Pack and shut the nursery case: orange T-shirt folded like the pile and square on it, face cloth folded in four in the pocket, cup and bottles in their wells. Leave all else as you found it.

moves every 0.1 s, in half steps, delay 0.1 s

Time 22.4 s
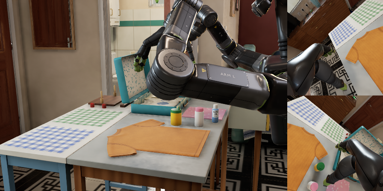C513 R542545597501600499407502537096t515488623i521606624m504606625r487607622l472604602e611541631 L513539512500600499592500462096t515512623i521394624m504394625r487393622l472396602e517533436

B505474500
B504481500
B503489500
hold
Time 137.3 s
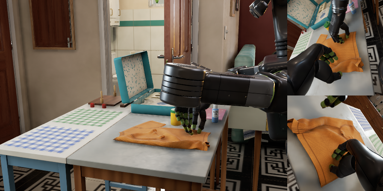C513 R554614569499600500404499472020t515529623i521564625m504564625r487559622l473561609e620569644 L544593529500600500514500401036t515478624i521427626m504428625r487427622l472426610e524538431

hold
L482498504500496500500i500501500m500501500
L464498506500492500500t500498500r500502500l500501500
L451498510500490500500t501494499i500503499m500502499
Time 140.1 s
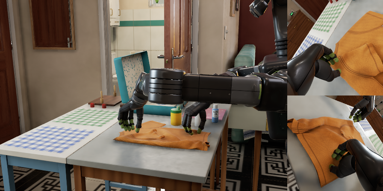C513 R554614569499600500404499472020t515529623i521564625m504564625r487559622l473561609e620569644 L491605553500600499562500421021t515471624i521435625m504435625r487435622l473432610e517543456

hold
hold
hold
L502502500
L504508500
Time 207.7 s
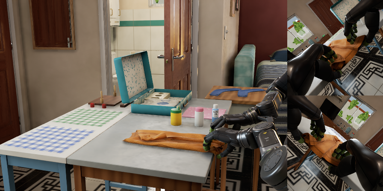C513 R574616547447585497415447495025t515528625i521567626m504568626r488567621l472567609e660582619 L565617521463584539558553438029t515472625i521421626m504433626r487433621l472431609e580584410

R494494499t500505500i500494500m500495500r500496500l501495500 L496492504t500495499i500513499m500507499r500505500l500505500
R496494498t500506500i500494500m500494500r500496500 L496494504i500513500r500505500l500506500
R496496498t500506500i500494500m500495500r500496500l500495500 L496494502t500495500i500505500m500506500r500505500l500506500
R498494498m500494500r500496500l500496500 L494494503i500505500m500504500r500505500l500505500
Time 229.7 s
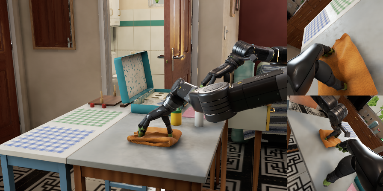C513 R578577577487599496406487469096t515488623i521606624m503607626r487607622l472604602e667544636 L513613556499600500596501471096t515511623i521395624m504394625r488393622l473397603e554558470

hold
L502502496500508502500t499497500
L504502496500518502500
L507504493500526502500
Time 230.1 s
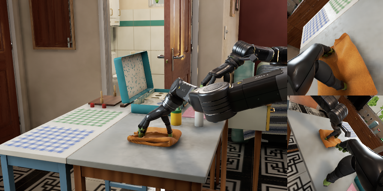C513 R578577577487599496406487469096t515488623i521606624m503607626r487607622l472604602e667544636 L513613556500600500595500468096t516510623i521395624m504394625r488393622l473397603e553558469

L509502493500530502500
L509504491500530502500
L511504491500530500500
L511504491500532500500
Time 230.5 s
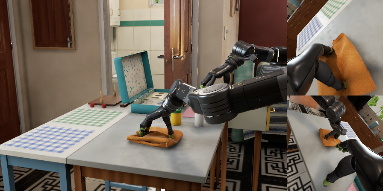C513 R578577577487599496406487469096t515488623i521606624m503607626r487607622l472604602e667544636 L515613555499600500586500450096t516508623i521395624m504394625r488393622l473397603e552558464

L513504490500534500500
L513504490500534502500
L515504490500534502500
L515504490500534502500
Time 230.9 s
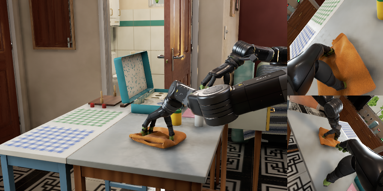C513 R578577577487599496406487469096t515488623i521606624m503607626r487607622l472604602e667544636 L517613554500600500573500432096t516508623i521395624m504394625r488393622l473397603e552558460

L515504490500534500500
L515504488500534500500
L515504488502536500500
L517504488502536502500
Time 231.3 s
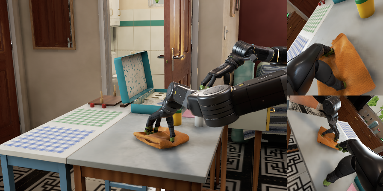C513 R578577577487599496406487469096t515488623i521606624m503607626r487607622l472604602e667544636 L520613553500600499558499418096t516507623i521395624m504394625r488393622l473397603e551558457

L517504488502536502500
L517504488500536500500
L517504490500538500500
L517504490502538500500
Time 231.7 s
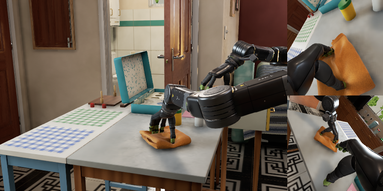C513 R578577577487599496406487469096t515488623i521606624m503607626r487607622l472604602e667544636 L523613552499600499533499406096t515507623i521395624m504394625r488393622l473397603e551557454

L517504488502538500500
L513504488502528500500
hold
L501504494500504500500
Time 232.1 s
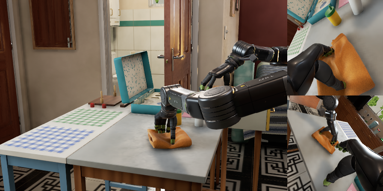C513 R578577577487599496406487469096t515488623i521606624m503607626r487607622l472604602e667544636 L526613550499600500511500401096t515507623i521395624m504394625r488393622l473397603e551558453

hold
L502504496t500501500
hold
Lt501501500
hold
hold
Li500499500
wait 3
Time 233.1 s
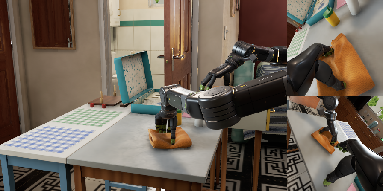C513 R578577577487599496406487469096t515488623i521606624m503607626r487607622l472604602e667544636 L526614550499600499511499401096t515508623i521394624m504394625r488393622l473397603e551558453

hold
Lt501500500
hold
hold
hold
hold
hold
Lt502500501
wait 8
L502504496502504500500t501501500
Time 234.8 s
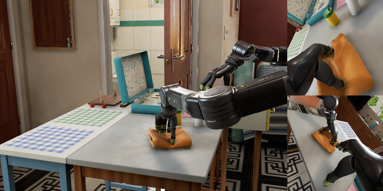C513 R578577577487599496406487469096t515488623i521606624m503607626r487607622l472604602e667544636 L526613550499600499511499401096t516507624i521394624m504394625r488393622l473397603e551558453

L505504493502512500500
L511504491502522500500
L513504490502528500500t500500499
L513506490502530500500
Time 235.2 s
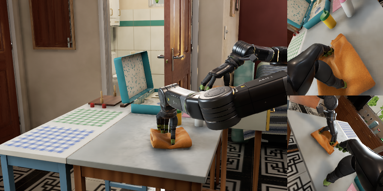C513 R578577577487599496406487469096t515488623i521606624m503607626r487607622l472604602e667544636 L528613550499600500498500400096t517507624i521394624m504394625r488393622l473397603e551558453

L513504490502530500500t499501499
L515504490502532500500t499501500
L515504490500534500500i500501500
L515504490500534500500t499500500
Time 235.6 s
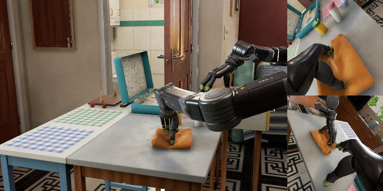C513 R578577577487599496406487469096t515488623i521606624m503607626r487607622l472604602e667544636 L530614549499600500479500402096t516508623i521394624m504394625r488393622l473397603e551559454

L515504490502534500500
L517504490502536500500
L517504490500538500500t499500500
L517504492500538500500
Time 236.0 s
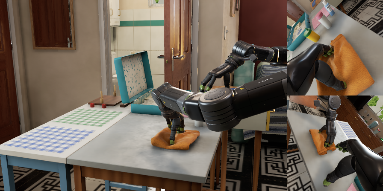C513 R578577577487599496406487469096t515488623i521606624m503607626r487607622l472604602e667544636 L533614547499600500453500412096t516508623i521395624m504394625r488393622l473397603e552560458

L515502490502538500500
L517502490502538498500i501500500
L517504490500538498500
L517504492500538500500
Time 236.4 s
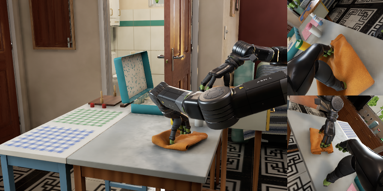C513 R578577577487599496406487469096t515488623i521606624m503607626r487607622l472604602e667544636 L536614546499600500432500426096t516509623i521395624m504394625r488393622l473397603e553560462

L517502492500540500500i500501500
L519502492502540498500i500503501
L519502492502540498500i500504501
L517502492500540500500i500505502
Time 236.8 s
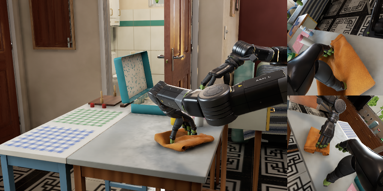C513 R578577577487599496406487469096t515488623i521606624m503607626r487607622l472604602e667544636 L539614545499600501415500447096t516510622i521397624m504394626r488393622l473397603e553559468

L517502492500540500500t499498501i500505502
L519502492500538498500i500505502
L519504490500538498500t499497501i500505501
L517504490500538500500
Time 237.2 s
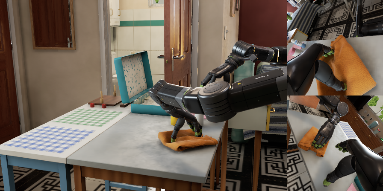C513 R578577577487599496406487469096t515488623i521606624m503607626r487607622l472604602e667544636 L543614544499600501404500471096t516511623i521402626m504394626r488393622l473397603e555558473

L517504490500538500500i500501500
L517502492500536500500
L517502492500536500500i501499500
L515502492500534500500
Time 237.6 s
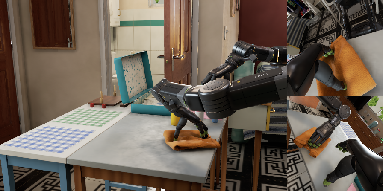C513 R578577577488599496406487469096t515488623i521606624m503607626r487607622l472604602e667544636 L546614543499600502400499495096t516510623i520402626m504394626r488393622l473397603e556557477

L515504492498534498500t498497500
L515502492498534498500
L517502492500532500500t498498500
L515502492500530500500
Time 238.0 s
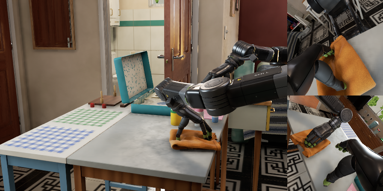C513 R578577577487599496406487469096t515488623i521606624m503607626r487607622l472604602e667544636 L548614542500600501401499515096t515509623i521401626m504394626r488393622l473397603e557557481

L513504492500530500500i501500500
L513502492500526500500i501499500
L509502495500516500500
hold
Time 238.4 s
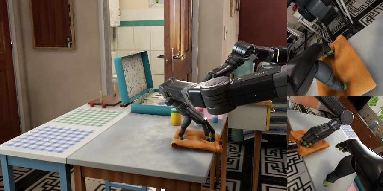C513 R578577577487599496406487469096t515488623i521606624m503607626r487607622l472604602e667544636 L551614541499600502406499534096t515509622i521401626m504394626r488393622l473397603e558556483

Lt500498501
Li500499499
hold
Lt500498500i500498499
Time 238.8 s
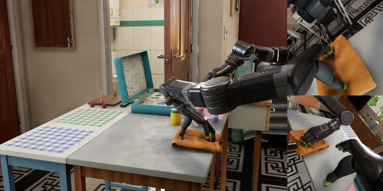C513 R578577577487599496406487469096t515488623i521606624m503607626r487607622l472604602e667544636 L551614541499600501406499534096t515510623i521400626m504394626r488393622l473397603e558556483

hold
Li499500500
hold
Lt500498501i500502501
Li500503501
Li500503501
hold
Lt500498500i500503500
hold
